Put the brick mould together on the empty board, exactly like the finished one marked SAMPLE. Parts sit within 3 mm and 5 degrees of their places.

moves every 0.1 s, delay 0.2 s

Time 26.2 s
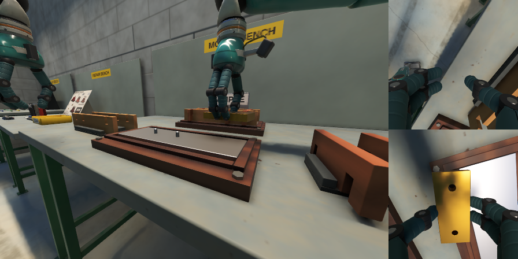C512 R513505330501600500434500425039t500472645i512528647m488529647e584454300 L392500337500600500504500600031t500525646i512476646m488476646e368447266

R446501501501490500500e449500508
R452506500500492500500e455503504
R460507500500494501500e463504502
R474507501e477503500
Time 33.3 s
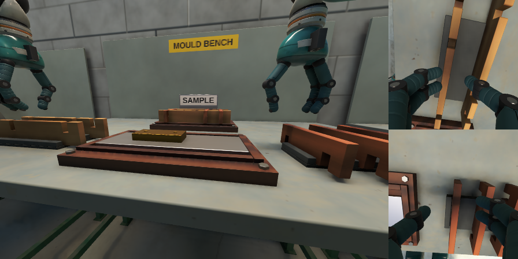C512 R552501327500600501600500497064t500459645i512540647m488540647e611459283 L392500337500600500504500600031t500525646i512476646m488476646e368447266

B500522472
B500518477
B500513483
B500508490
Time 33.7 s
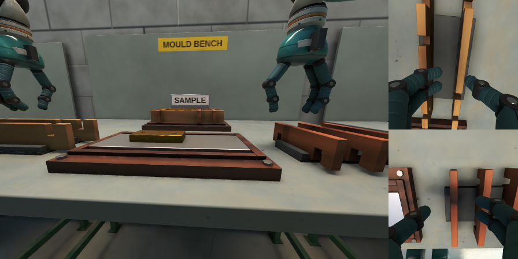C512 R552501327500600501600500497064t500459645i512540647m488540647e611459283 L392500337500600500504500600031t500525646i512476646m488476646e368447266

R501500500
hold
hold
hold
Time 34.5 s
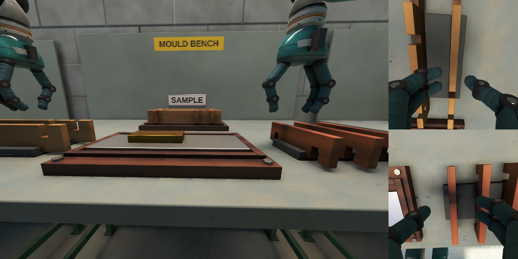C512 R552501327500600501600500497064t500459645i512540647m488540647e611459283 L392500337500600500504500600031t500525646i512476646m488476646e368447266

Rt500512500i500488500m500488500 L500525500
Rt500504499i500497499m500497499 L500520500
Rt500514496i500489497m500489497 L500514500
Rt500503500i500498500m500498500 L500507499
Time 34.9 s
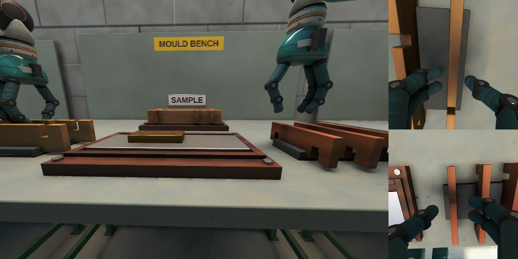C512 R552501327500600501600500497039t500471646i512528647m488528647e610459283 L392511337500600500504500600031t500525646i512476646m488476646e368449267

Rt500512497i500491498m500490498
Rt500498501i500500501m500500501
Rt500507498i500495499m500495499
Rt500495502i500502501m500502501 Lt500495499i500504500m500504500
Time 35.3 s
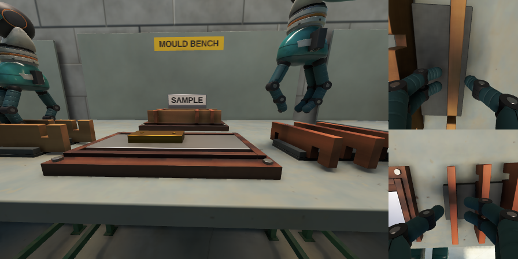C512 R552501327500600501600500497022t500481644i512521645m488520645e610459283 L392514337500600500504500600031t500525646i512476646m488476646e367450267

hold
Lt500495500i500504500m500504500
Ri500501501 Lt500496500i500504500m500504500
Lt500496500i500504500m500504500
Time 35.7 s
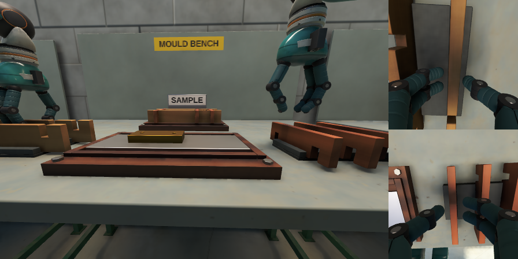C512 R552501327500600501600500497027t500478645i512522646m488521646e610459283 L392514337500600500504500600025t500521645i512479646m488479646e367450267

Lt500495500i500504500m500504500
Lt500496500i500504500m500504500
Lt500496500i500504500m500504500
Lt500496500i500504500m500504500
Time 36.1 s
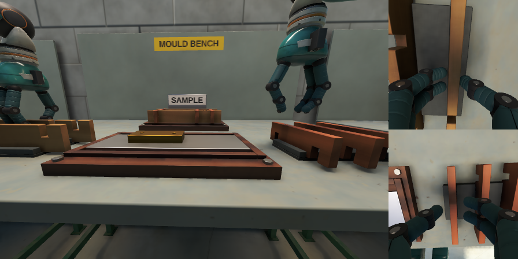C512 R552501327500600501600500497029t500476645i512522647m488522646e610459283 L392514337500600500504500600015t500516645i512484646m488484646e367450267

Lt500501500i500504500m500504500
Lt500499500i500501500m500501500
Lt500488495i500508497m500508497
L500500501t500476488i500516493m500516493
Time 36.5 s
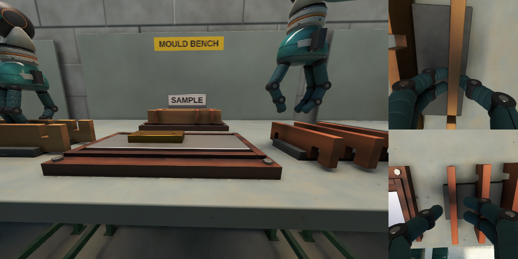C512 R552501327500600501600500497028t500476645i512522647m488522646e610459283 L392513337500600500504500600012t500516646i512487647m488487647e367450267

L500498501t500469482i500522489m500522489
L500495500t500472483i500523489m500523489
L500490500t500472483i500524488m500524488
L502485500t500473484
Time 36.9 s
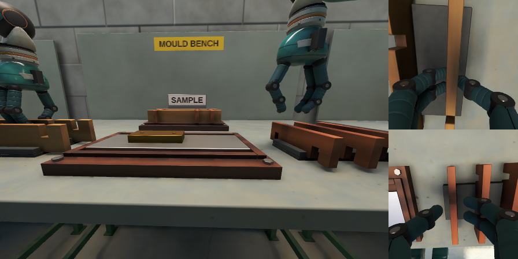C512 R552501327500600501600500497028t500476645i512522647m488522646e610459283 L392513337500600500504500600008t500512644i512487646m488487646e368450267

L513478499
L527474498
L541479499499500501500
L552487499e515493522
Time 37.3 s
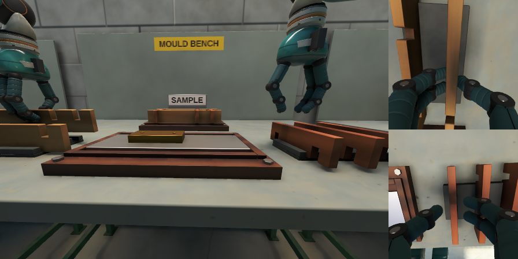C512 R552501327500600501600500497029t500476645i512522647m488522646e611459283 L396506337500600500504500600007t500511644i512487646m488487646e368449267

L556494499499500501500e518494525
L556497499499500501500e521496527
L555500499e523499528
L555499500499500500500e526498528
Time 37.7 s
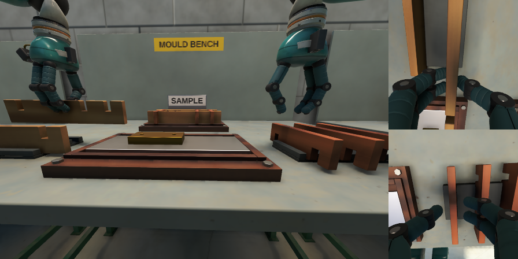C512 R552502327500600501600500497029t500476645i512522647m488522646e610459283 L418501336499600499504501600007t500511644i512487646m488487646e374447275

L557500499499500500500e530497529
L558501499499500501500
L557499499499500501500
L556500499
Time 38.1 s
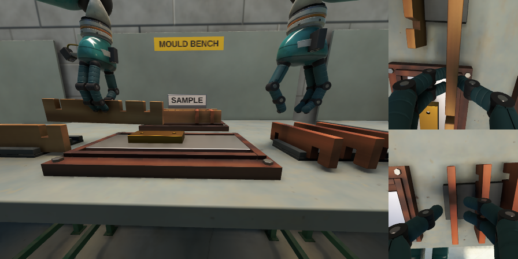C512 R552501327500600501600500497029t500476645i512522647m488522646e610459283 L442501336497600497504503600007t500511644i512487646m488487646e385446287

L557500499499500500500
L556501499499500500500e544497521
L550503499
L541504499500500500500
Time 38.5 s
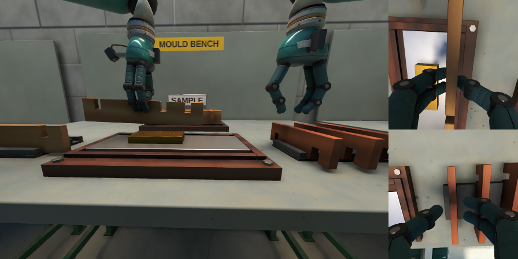C512 R552501327500600501600500497029t500476645i512522647m488522646e610459283 L467501335496600496504505600007t500511644i512487646m488487646e403446299

L528507500
L516507500
L506505500
hold
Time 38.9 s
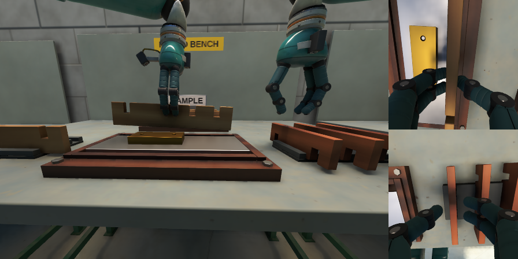C512 R552502327500600501600500497029t500476645i512522647m488522646e610459283 L483504335496600495504505600007t500511644i512487646m488487646e418446305

hold
hold
L500501499499500500500
L499503499498500499500
L499506500498500499500
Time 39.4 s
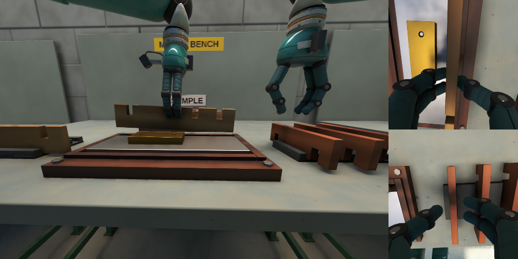C512 R552502327500600501600500497029t500476645i512522647m488522646e610459283 L484505335496600495504505600007t500511644i512487646m488487646e419447305

L499507500
L500508500
L500506500
L502504500
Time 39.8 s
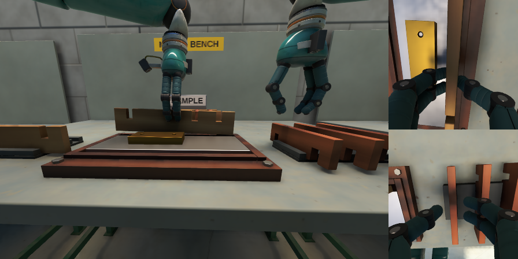C512 R552502327500600501600500497029t500476645i512522647m488522646e610459283 L484508335497600493504507600007t500511644i512487646m488487646e419449306

L504501500
L505500500t500474485i500525487m500525487
L504499499
L502500500500500499500
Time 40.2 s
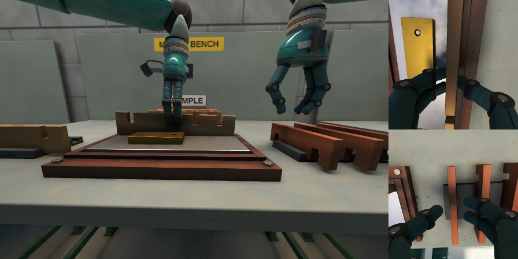C512 R552502327500600501600500497029t500476645i512522647m488522646e610459283 L484510335497600493504507600007t500511644i512487646m488487646e419450306

L501502500500500498500
L500503499500500498500
L500503499500500498500
L499503500500500498500
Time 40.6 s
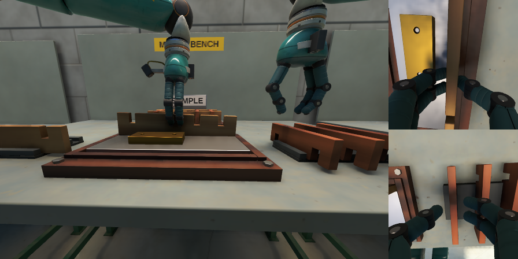C512 R552502327500600501600500497029t500476645i512522647m488522646e611459283 L485510335498600493503507600007t500512644i512487646m488487646e419450306

L499502500
hold
hold
Lt500486494i500513495m500513495
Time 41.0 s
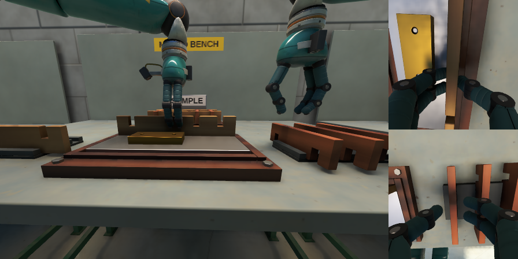C512 R552502327500600501600500497029t500476645i512522647m488522646e610459283 L485511335500600493504507600007t500512644i512487646m488487646e417451306

L499500500t500501500i500501500m500501500
L499499500t500502500i500499500m500499500
L500497500t500502500i500497500m500497500
L500490500t500502500i500496500m500496500
L500481500t500508500i500492500m500492500
L496476499t500510500i500492500m500492500
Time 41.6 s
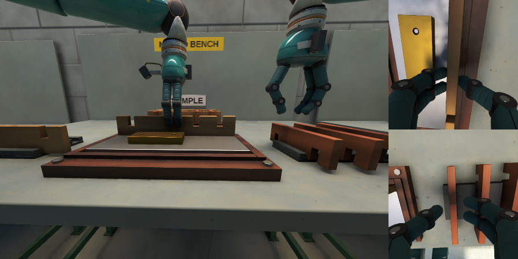C512 R552502327500600501600500497029t500476645i512522647m488522646e610459283 L484509335500600493504507600014t500515645i512484647m488484647e417450306

L490475498t500508500
L476481496
L462489494
L451495493501500500500
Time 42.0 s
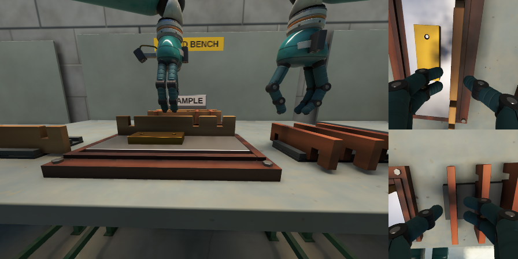C512 R552502327500600501600500497029t500476645i512522647m488522646e610459283 L481500334500600493504507600030t500524645i512477647m488477647e416446304

L447498492e455497476
L446500491501500500500e457497473
L446500490
L447499490501500500500
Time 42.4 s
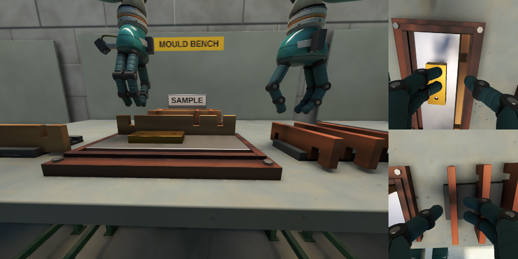C512 R552501327500600500600500497029t500476645i512522647m488522646e611459283 L460497331501600495504505600031t500524645i512476647m488476647e399444297

L447501490501500501500
L446501491
L446501491501500501500
L447500492
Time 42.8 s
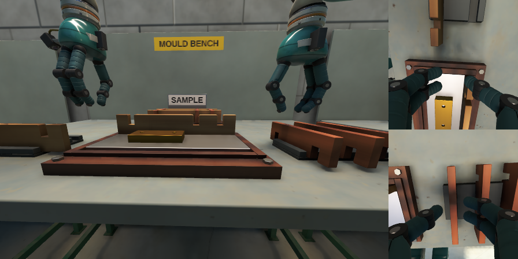C512 R552501327500600501600500497029t500476645i512522647m488522646e611459283 L436497327500600497504503600031t500524645i512476647m488476647e381445283

L447501492501500500500
L446502492501500500500
L448502492
L454504493501500501500
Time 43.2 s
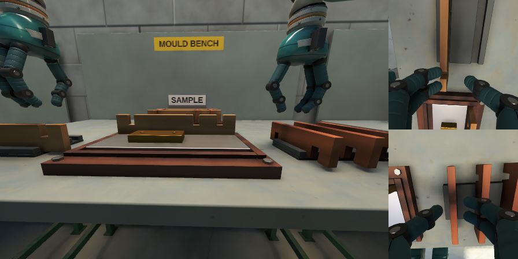C512 R552501327500600501600500497029t500476645i512522647m488522646e610459283 L413498324501600498504502600031t500524645i512476647m488476647e369446267

L462505494
L472506496
L483506497
L492504499
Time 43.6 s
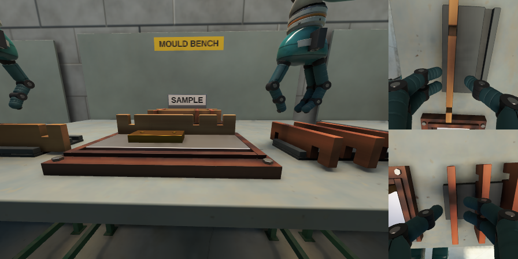C512 R552501327500600501600500497029t500476645i512522647m488522646e611459283 L393500321500600500504500600031t500524645i512476647m488476647e363447253

hold
hold
hold
hold
L502509499
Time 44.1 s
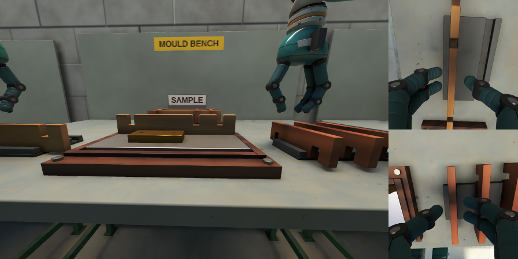C512 R552501327500600501600500497029t500476645i512522647m488522646e610459283 L391501320500600500504501600031t500524645i512476647m488476647e362447252

L503519498501500499500
L502524498
L500522499
L500518500
